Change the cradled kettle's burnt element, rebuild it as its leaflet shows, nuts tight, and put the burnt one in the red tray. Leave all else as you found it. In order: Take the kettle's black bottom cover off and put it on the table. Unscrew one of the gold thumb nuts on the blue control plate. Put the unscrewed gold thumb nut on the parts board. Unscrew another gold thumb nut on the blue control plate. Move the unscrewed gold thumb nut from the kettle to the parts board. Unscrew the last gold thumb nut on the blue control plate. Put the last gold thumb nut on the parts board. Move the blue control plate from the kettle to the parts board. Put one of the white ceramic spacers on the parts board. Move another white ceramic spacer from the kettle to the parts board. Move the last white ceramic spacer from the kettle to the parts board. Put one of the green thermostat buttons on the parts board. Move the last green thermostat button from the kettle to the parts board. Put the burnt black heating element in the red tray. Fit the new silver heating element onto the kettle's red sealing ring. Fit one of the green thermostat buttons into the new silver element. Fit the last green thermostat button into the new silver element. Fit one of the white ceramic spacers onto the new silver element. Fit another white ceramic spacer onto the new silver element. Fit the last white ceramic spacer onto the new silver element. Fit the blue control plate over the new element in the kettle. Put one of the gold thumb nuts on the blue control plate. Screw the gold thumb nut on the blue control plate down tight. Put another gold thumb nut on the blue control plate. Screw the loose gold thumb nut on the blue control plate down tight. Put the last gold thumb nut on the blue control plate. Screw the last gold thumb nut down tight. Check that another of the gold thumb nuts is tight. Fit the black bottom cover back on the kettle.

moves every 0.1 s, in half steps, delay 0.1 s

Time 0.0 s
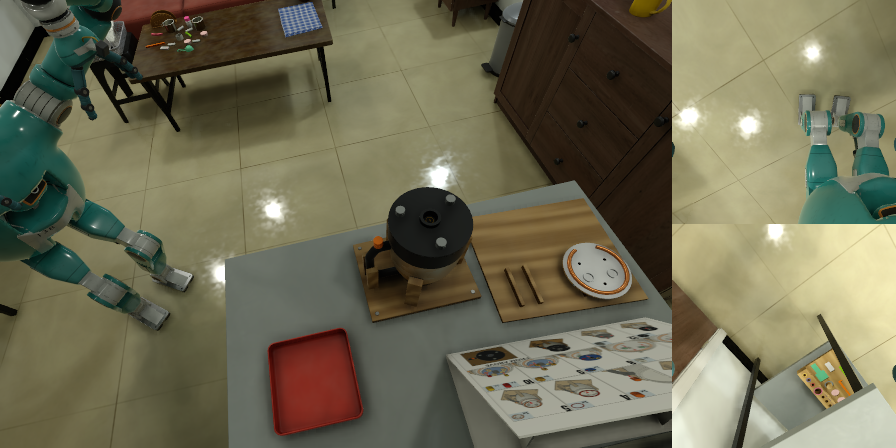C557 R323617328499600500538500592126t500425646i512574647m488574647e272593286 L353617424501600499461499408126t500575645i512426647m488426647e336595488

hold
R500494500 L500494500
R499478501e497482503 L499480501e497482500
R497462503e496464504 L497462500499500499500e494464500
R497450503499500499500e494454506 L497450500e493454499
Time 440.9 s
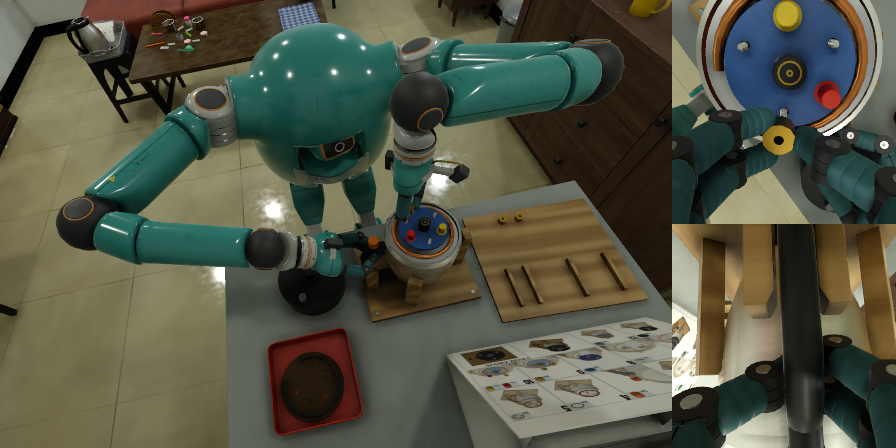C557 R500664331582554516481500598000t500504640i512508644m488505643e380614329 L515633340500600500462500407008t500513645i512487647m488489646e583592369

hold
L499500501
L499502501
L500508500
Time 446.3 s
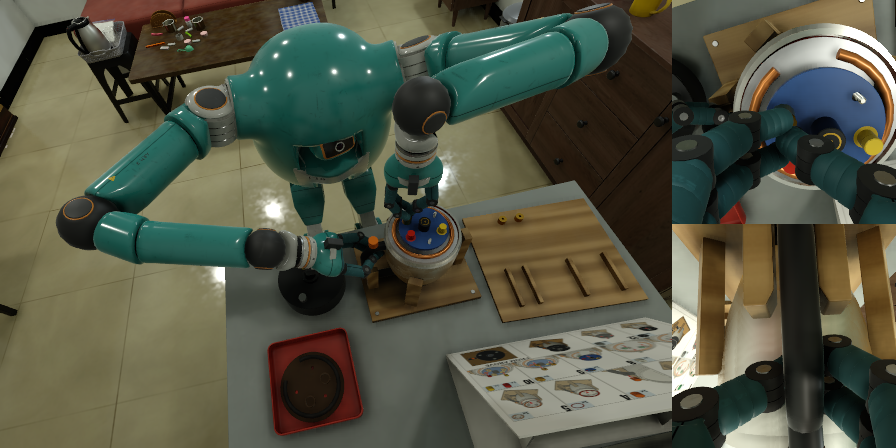C557 R500664331582554516481500598000t500504640i512508644m488505643e380614329 L516635340500600500600500494000t500504645i512497646m488497646e582583375

L497502500500470500500
L497502500500472500500
L497500500500472500500
L497500500499474499500e497486508
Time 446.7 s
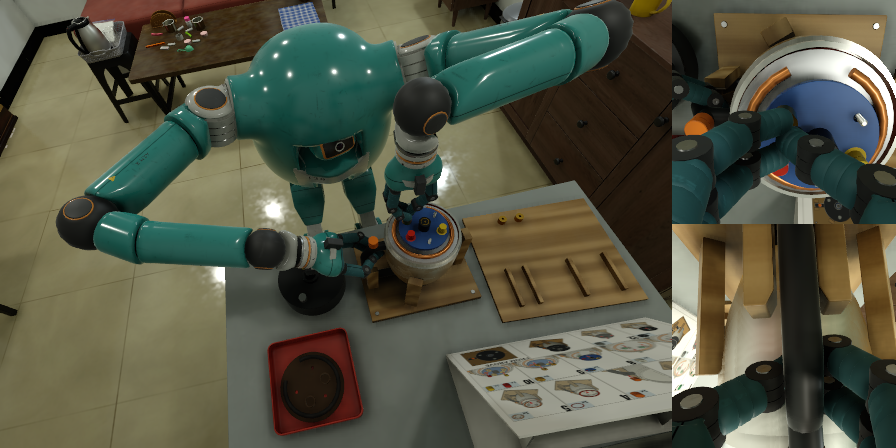C557 R500664331582554516481500598000t500504640i512508644m488505643e380614329 L516635340499600500598501521000t500504645i512497646m488497646e582581376

L496500501500474497500e486456522
L497500500500478500500e480444531
hold
L499500501500498500500
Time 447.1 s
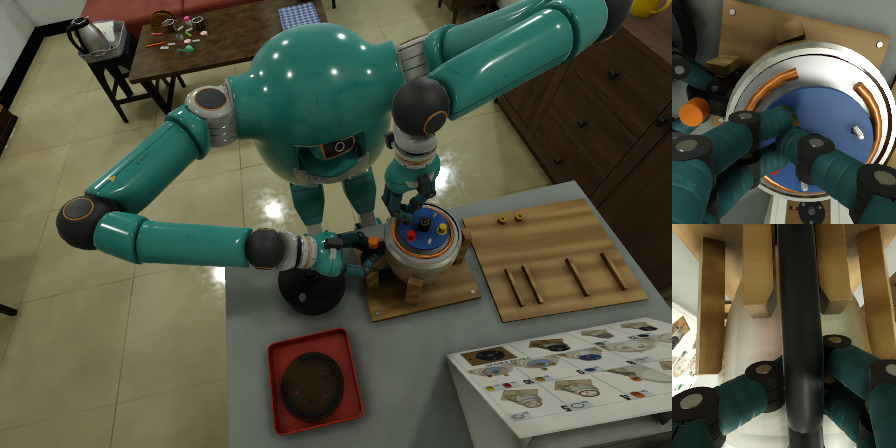C557 R500664331582554516481500598000t500504640i512508644m488505643e380614329 L516635340499600500594501535000t500504645i512497646m488497646e580574380

hold
L497498500
L497498500500500500500
hold
L497502500
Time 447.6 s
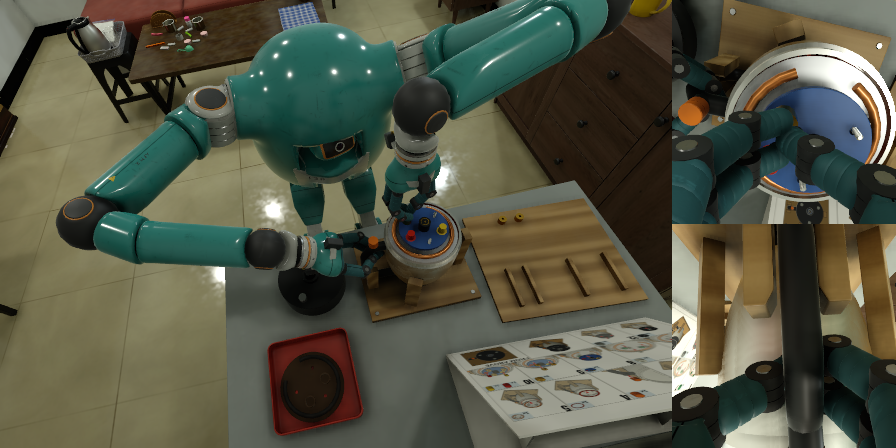C557 R500664331582554516481500598000t500504640i512508644m488505643e380614329 L516635340499600500594501535000t500504645i512497646m488497646e580573380

L497508497e494496500
L496514496500500497500e493494499
L496516499e494496497
L497514500500518500500e500502497
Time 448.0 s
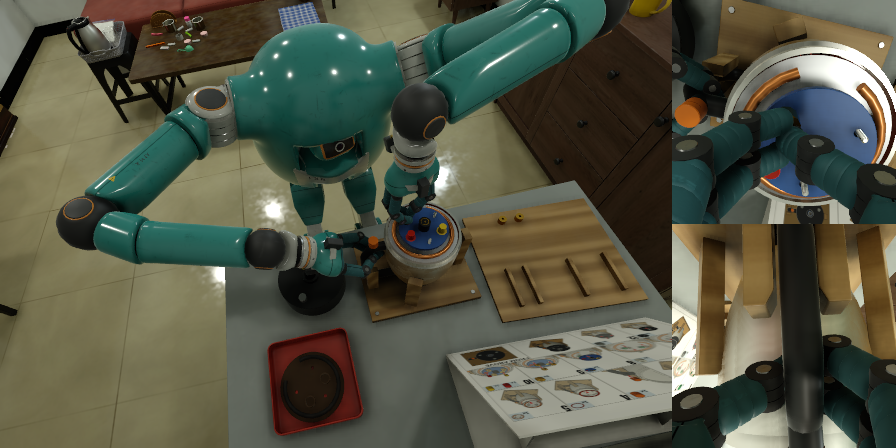C557 R500664331582554516481500598000t500504640i512508644m488505643e380614329 L516637340500600500594500535000t500504645i512497646m488497646e579573380

L500512500501564501500
L500514500501602501500t500493496i500506497m500506497
L499514499500616500500t500492496m500507497
L499514499500620500500t500491496i500507497e509524486
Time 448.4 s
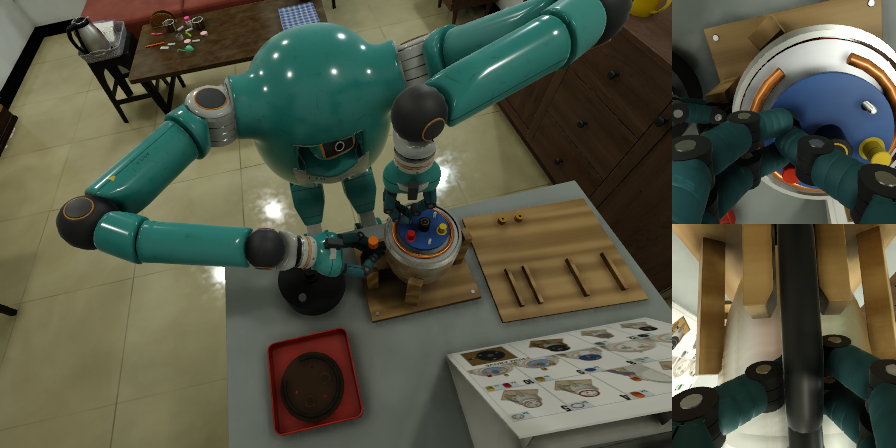C557 R500664331582554516481500598000t500504640i512507644m488505643e380614329 L516638340500600500596500472000t500503644i512497645m488497646e580576378

L499512499500620500500e507522487
L500512497500620500500e507526487
L500512497500620500500e507526487
L500512497501620499500e506526486
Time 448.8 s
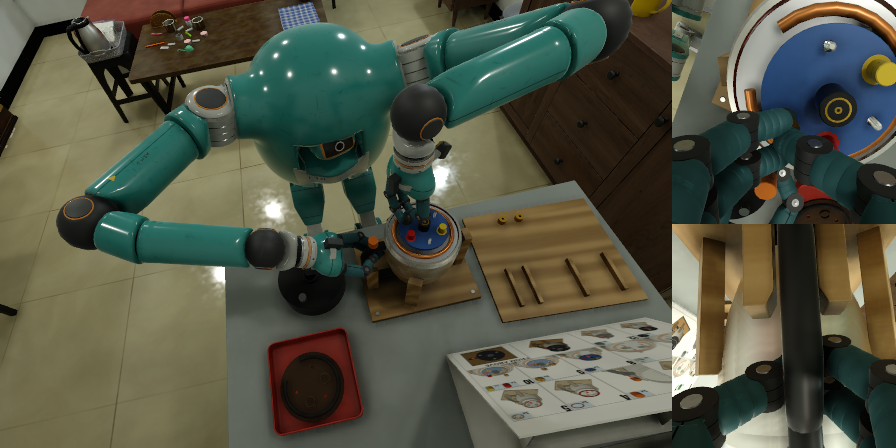C557 R500664331582554516481500598000t500504640i512507644m488504643e380614329 L516638340500600499539500408000t500502644i512496645m488497646e582580376

L500512497501620499500e506526486
L500512497501620501500e506528486
L500512494501620501500e507526487
L500512494500620500500e504524487
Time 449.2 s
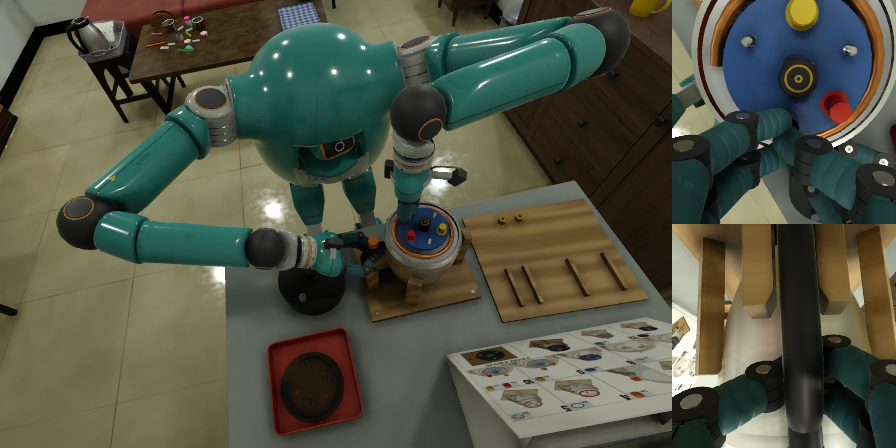C557 R500664331582554516481500598000t500504640i512507644m488504643e380614329 L516638341500600500463500407000t500502644i512496645m488497646e582584374

L500512494500620500500m500508496
L500512494500620500500
L499512493501620501500
L499512493501620501500e503526489
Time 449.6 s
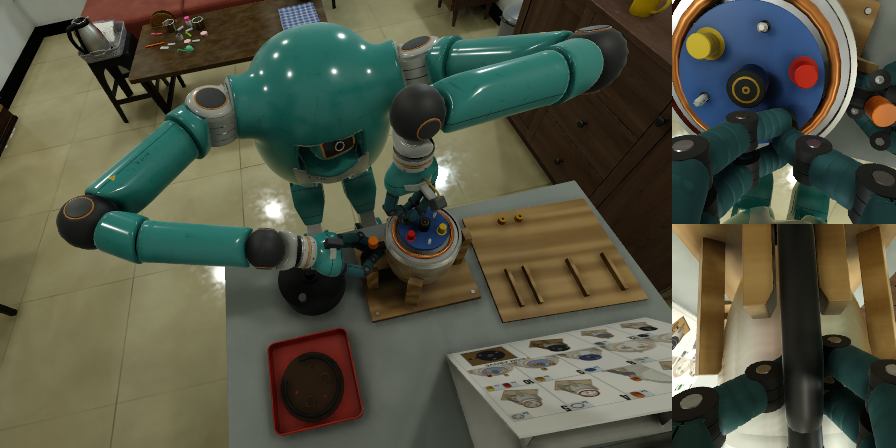C557 R500664331582554516481500598000t500504640i512507644m488504643e380614329 L516638341500600500402500481000t500502644i512496645m488496646e583590371

L499512493500620503500e503522492
L497512491500620503500e500524489
L496512493500620500500e500528486
L496512493500620500500e497526486
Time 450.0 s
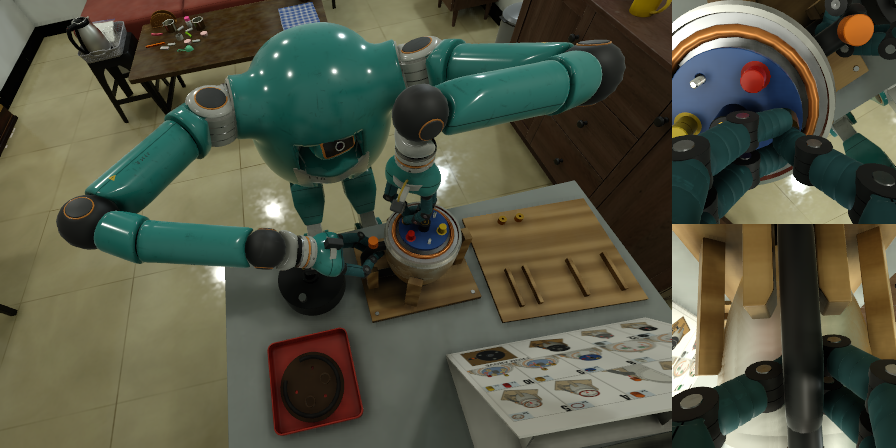C557 R500664331582554516481500598000t500504640i512507644m488504643e380615329 L516638341500600500424500565000t500502644i512496645m488497646e584594369

L496512493501620501500
L494512494501620501500
L494512494500620500500
L493512496500620500500e496524487
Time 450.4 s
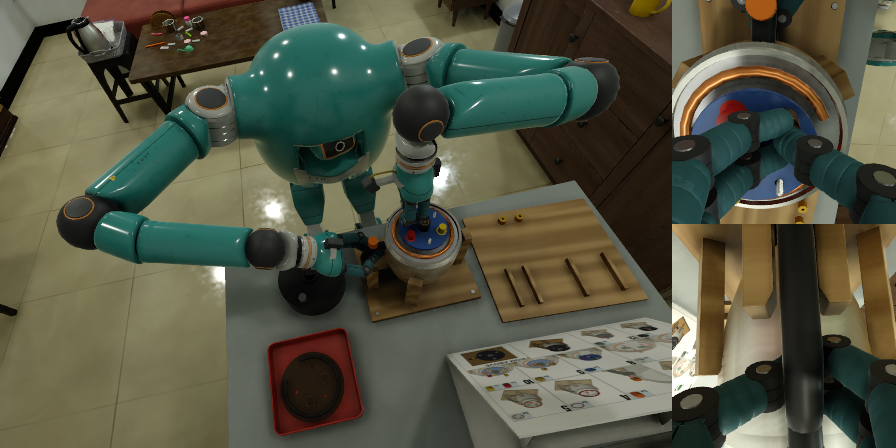C557 R500664331582554516481500598000t500504640i512507644m488504643e380614329 L517638340500600500503500600000t500503644i512497645m488497646e583600366

L494512497500618500500e499524490
L494512497501620501500e496528487
L494512497503622500500e496528487
L496506499500602500500
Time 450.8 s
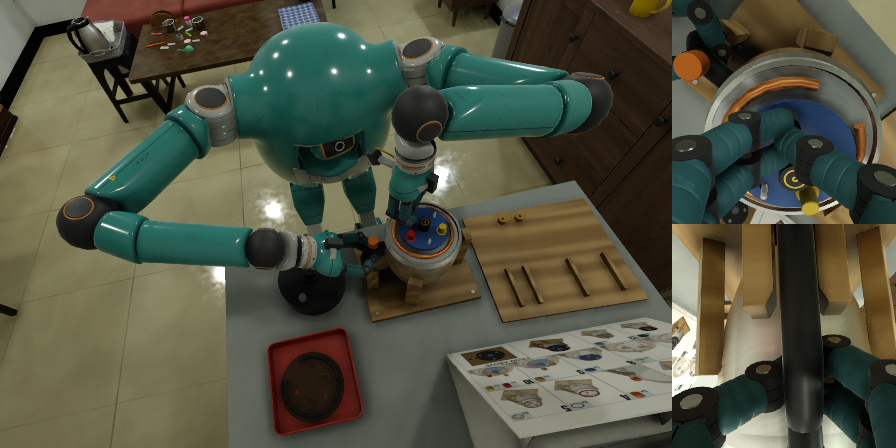C557 R500664331582554516481500598000t500504640i512507644m488504643e380614329 L516638340500600500572500569000t500503644i512497645m488497646e583603365

L496494499500554500500
L496484499500518500500
L497486500t500494497i500506498m500506498
Lt500493497
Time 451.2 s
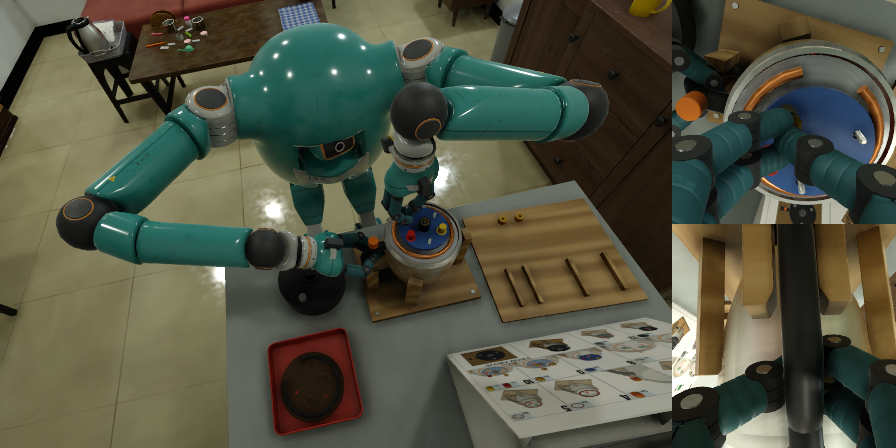C557 R500664331582554516481500598000t500504640i512507644m488504643e380614329 L516636340500600500592500540000t500503644i512497646m488497646e582604363

hold
Lt500495498i500504498m500505498
Lt500496498m500503498
hold
L497500500500488500500
L497498500501446499500t500494497i500505498m500505498e504464516
L496496501501404499500t500493497
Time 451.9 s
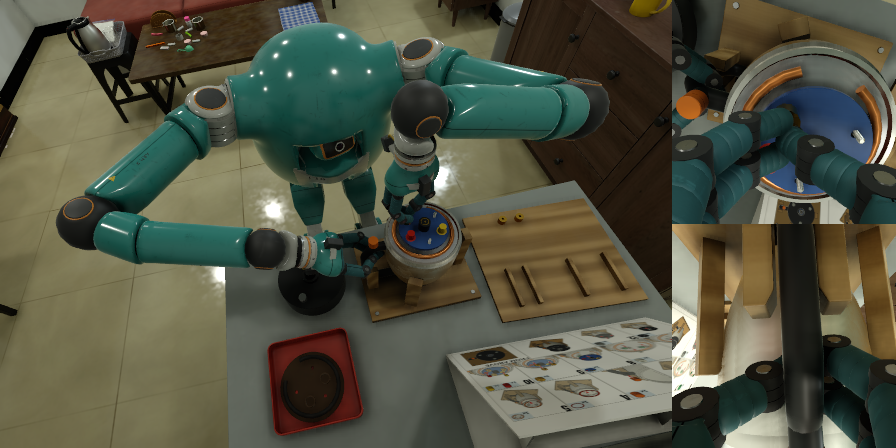C557 R500664331582554516481500598000t500505640i512507644m488504643e380614329 L516636340500600500588500548000t500504645i512497646m488497646e582601365

L496496501499386499500m500506498
L497498500499382499500t500494497m500505498e504476513
Rm500477487 L499500499499380499500t500496498i500504498m500504498
L497500500499380499500e503474514
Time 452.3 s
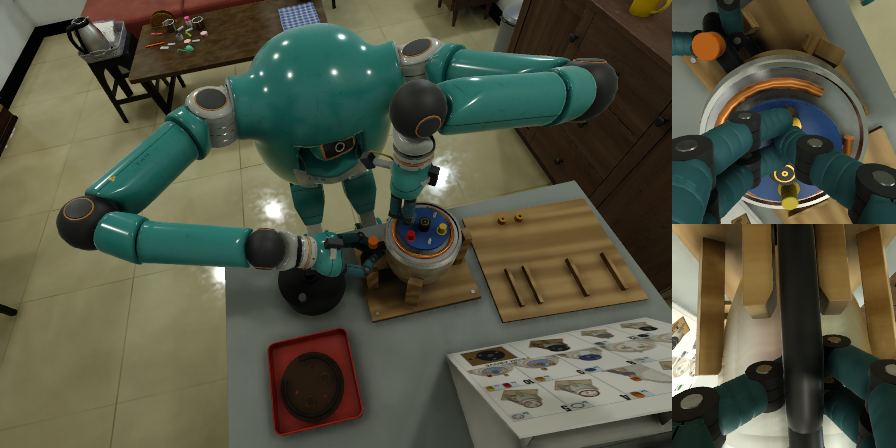C557 R500664331582554516481500598000t500505640i512507644m488504643e380614329 L516635340500600501533499594000t500503645i512497646m488497646e583597367

L497500500500382500500
L497498500500382500500t500495498e503476514
Rm500477486 L497500500499382499500t500494497i500505498m500505498
L499500501499382499500
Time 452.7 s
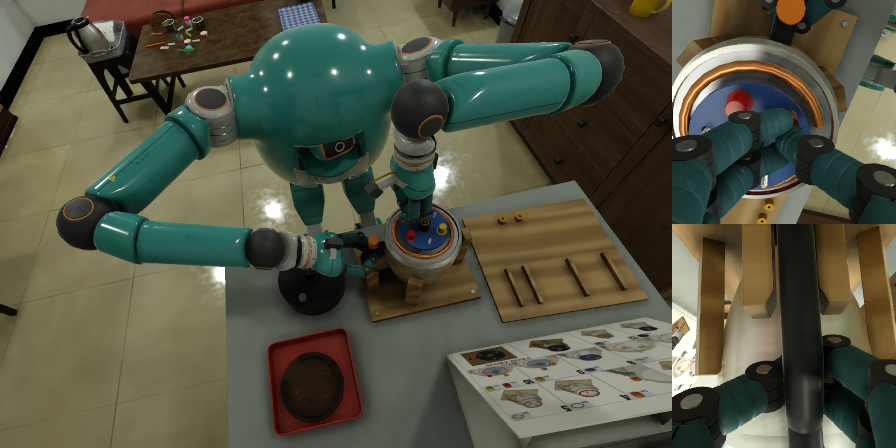C557 R500664331582554516481500598000t500505640i512507644m488504643e380614329 L516635340500600500438500579000t500504645i512497646m488497646e583590370

L499500501500382500500e500478514
L497498500500382500500
L497498500499382499500t500495498
L497500500500382497500e496474513
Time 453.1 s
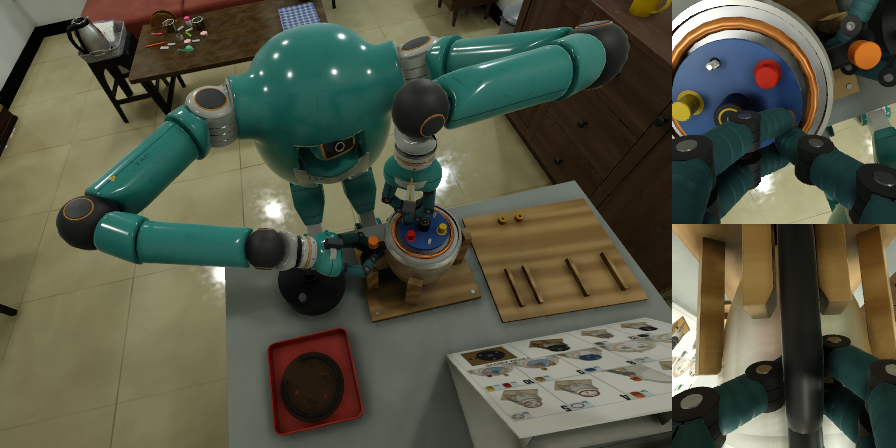C557 R500664331582554516481500598000t500504640i512507644m488504643e380614329 L516635340499600500401499513000t500504645i512497646m488497646e583587372

L497500500501384499500i500504498m500504498
L497498500499384499500t500495498
L497500500499384499500
L497500500499384499500
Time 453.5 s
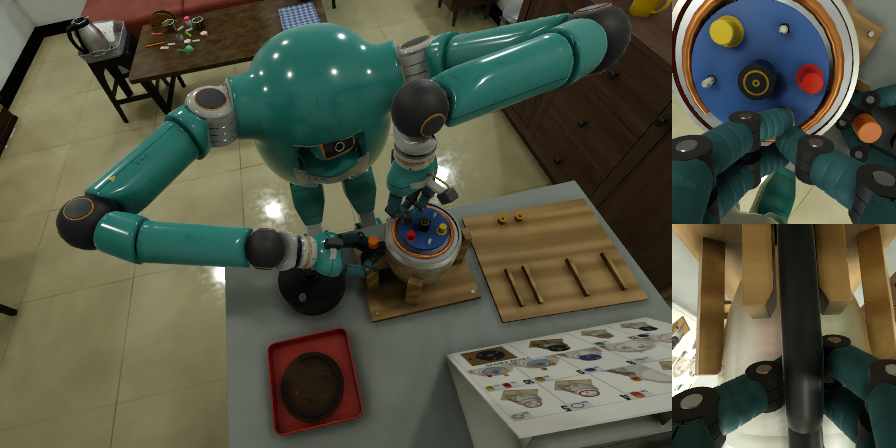C557 R500664331582554516481500598000t500505640i512507644m488504643e380614329 L516635340500600500435500424000t500504645i512497646m488497646e582581375

L497500500500382500500t500496498
L497500500500382500500i500504499
L497500500500382497500e493476513
L497500500500382497500
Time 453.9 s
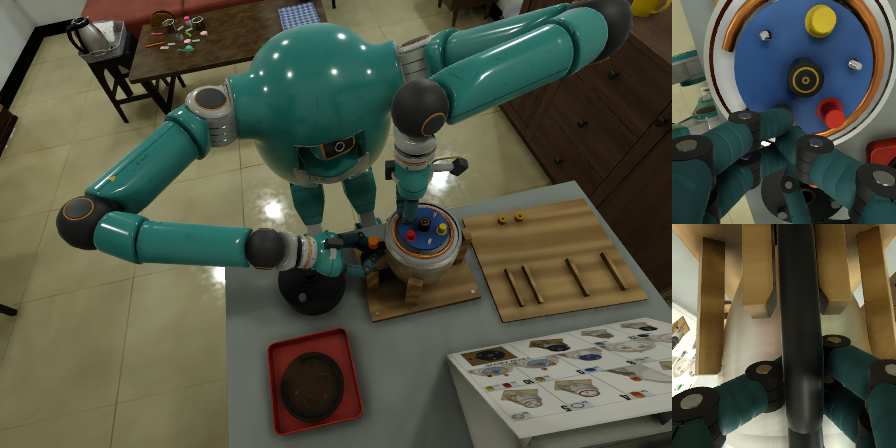C557 R500664331582554516481500598000t500505640i512507644m488504643e380614329 L516636340500600500517500401000t500504645i512497646m488497646e581577377

L496498501500382500500i500503498m500503498
L497498500500380500500m500503499e491476514
L497500500499380499500
L497500500500382497500t500494497i500505498m500505498
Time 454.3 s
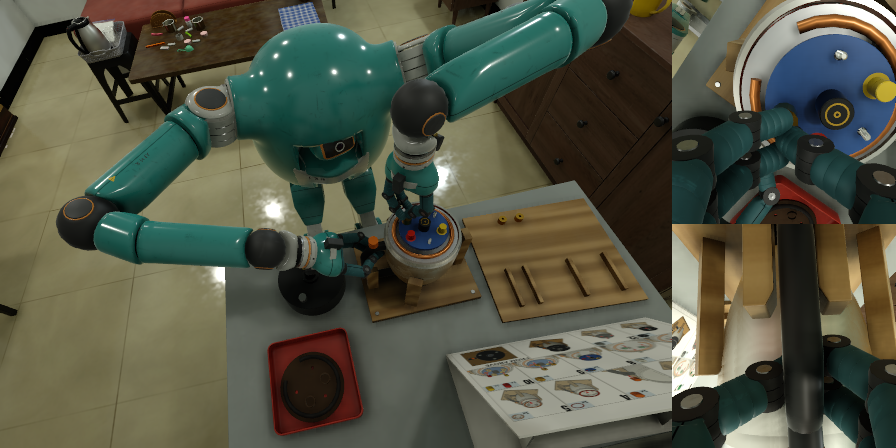C557 R500664331582554516481500598000t500505640i512507644m488504643e380614329 L516635340500600500582500442000t500504645i512497646m488497646e579574379

L499506501501382499500e487476513
L499512501500390500500
L497516500499430499500t500495498
L497516500500484500500i500504498m500504498
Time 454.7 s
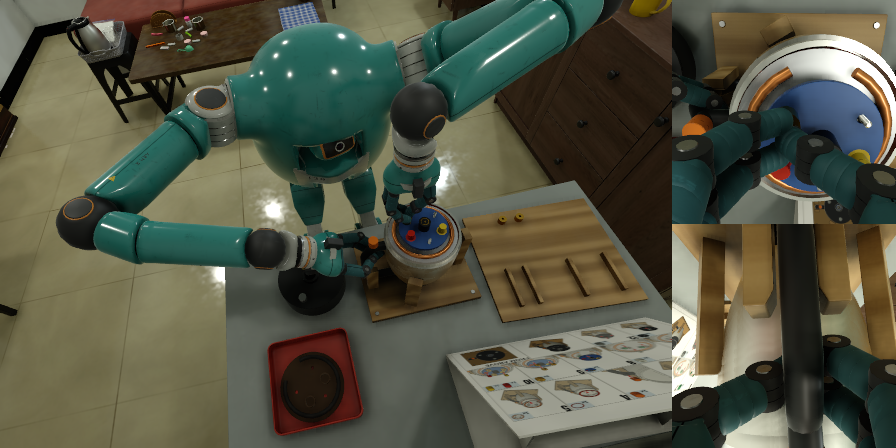C557 R500664331582554516481500598000t500505640i512507644m488504643e380614329 L516637340500600500595500531000t500504645i512497646m488497646e576568382

L497514500500546500500i500504498m500504498
L497516500500594500500e509520489
Ri500478488 L499516499500614500500t500494497i500505498m500505498e507518490
L499516499503616500500t500492497i500506498m500506498e510522487
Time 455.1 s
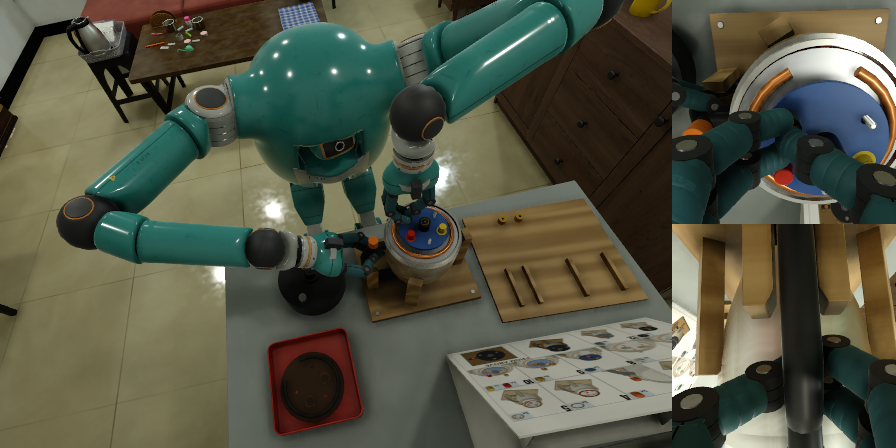C557 R500664331582554516481500598000t500504640i512507644m488504643e380614329 L516638340500600499600500501000t500503644i512497646m488497646e577570381

Rt500525480 L499516499503618500500t500492496i500507497e511526483
L500516497501620501500e511528483
L499516496500622500500m500507497
L499516496500622500500t500496499i500504499m500504499
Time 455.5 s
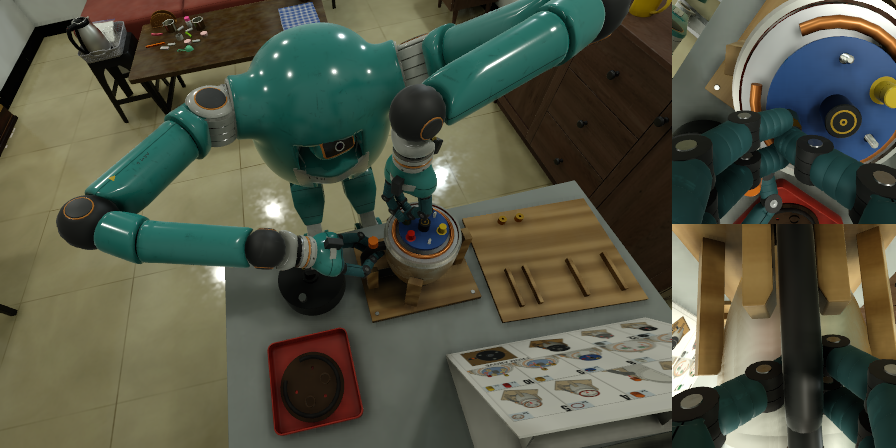C557 R500664331582554516481500598000t500504640i512507644m488504643e380614329 L516638340500600500566500425000t500503644i512497646m488497646e579574379

L499514496500622500500t500495498i500505498m500505498
L499514496501622501500t500494497i500506498e509528486
L499514496500622500500t500495498e504524487
L499514496500622500500t500493497i500507498m500506498e506526486
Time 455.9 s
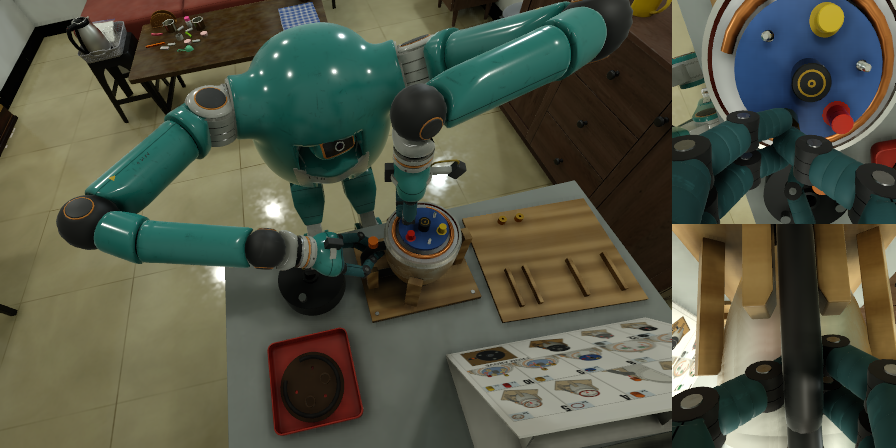C557 R500664331582554516481500598000t500504640i512507644m488504643e380615329 L516638341499600500472500404000t500502644i512496646m488497646e582580376

L497514494500622500500i500508497m500507497e504526484
L497514494501620501500i500507498m500506498e504526484
L497514494501622501500t500494497e506528486
L497514494500622500500m500506498e506528486
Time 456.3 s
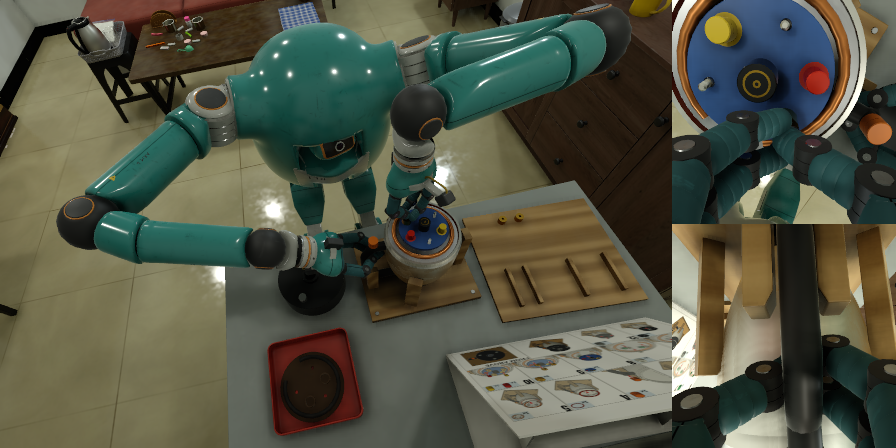C557 R500664331582554516481500598000t500504641i512507644m488504643e380614329 L516638341500600500413500451000t500502644i512496646m488497646e583584374

L496514493500622500500i500506498e506528486
L496514493501622501500t500495498e502528484
L494514494501622501500m500505498e503528486
L496514496501622501500e504528487
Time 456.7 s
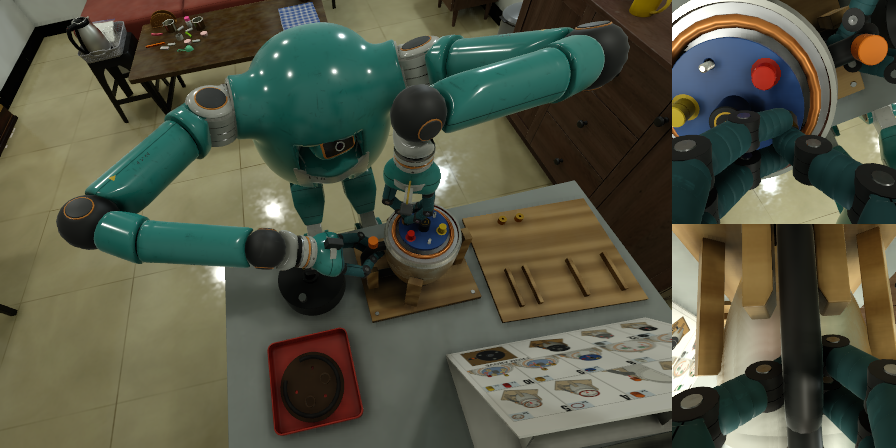C557 R500664331582554516481500598000t500504641i512507644m488504643e380614329 L516638341500600500412500548000t500502644i512497646m488497646e583589371

L496514496501620501500e502526487
L496514496501620501500
L496514496501622501500
L496514499500622500500e500530486
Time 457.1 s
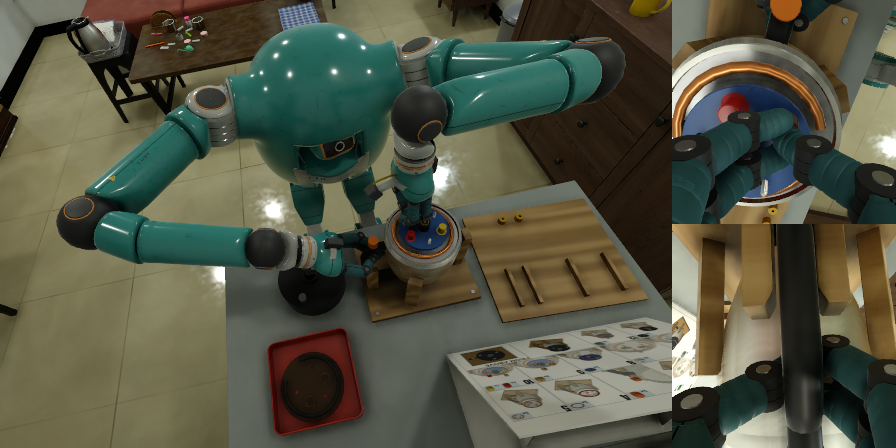C557 R500664331582554516481500598000t500504641i512507644m488504643e380614329 L516638340500600500481500598000t500503644i512497646m488498646e583595369

L496514499500622500500e502524490
L497514497500622500500e500526489
L497514497501622499500e497528486
L497512497501616499500e499528487
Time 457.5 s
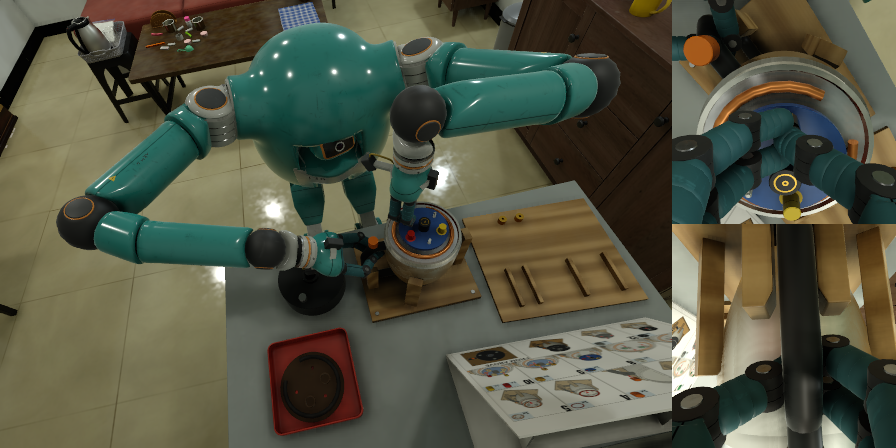C557 R500664331582554516481500598000t500504641i512507644m488504643e380614329 L516638340500600500556500583000t500503644i512497646m488498646e583598367

L499502496501576501500
L499490496500530500500
L499486499t500495498i500504499m500504499
L497490500500502500500t500496499m500503499
